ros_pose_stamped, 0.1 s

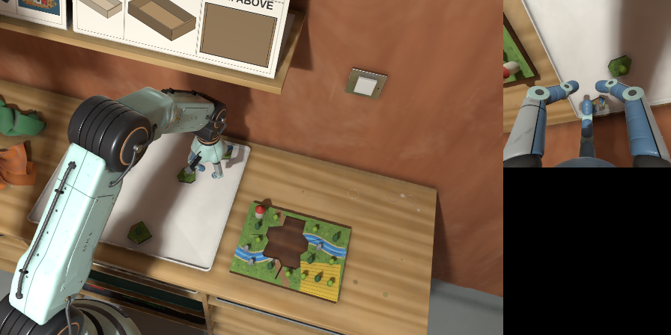R 531 -138 111, 0 0 -100, 70 71 0, 30, tips 0 -23 146, 20 12 146, -20 12 146. Base. Camera -83 -381 1200, 51 10 -85, 27 -96 4
pose: {position: {x: 0.5315, y: -0.1379, z: 0.1110}, orientation: {x: -0.378, y: -0.926, z: 0.001, w: 0.002}}
gripper: {position: 0.0300}
thumb: {thumb_x: 0.0000, thumb_y: -0.0230, thumb_z: 0.1461}
index: {index_x: 0.0197, index_y: 0.0118, index_z: 0.1462}
middle: {middle_x: -0.0198, middle_y: 0.0116, middle_z: 0.1461}
base: {forward: 0.0000, left: 0.0000, turn_left: 0.000}

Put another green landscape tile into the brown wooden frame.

pose: {position: {x: 0.5403, y: -0.0889, z: 0.1010}, orientation: {x: -0.406, y: -0.914, z: 0.001, w: 0.002}}
gripper: {position: 0.0304}
thumb: {thumb_x: 0.0000, thumb_y: -0.0238, thumb_z: 0.1461}
index: {index_x: 0.0201, index_y: 0.0123, index_z: 0.1465}
middle: {middle_x: -0.0201, middle_y: 0.0121, middle_z: 0.1460}
base: {forward: -0.0001, left: 0.0000, turn_left: 0.000}
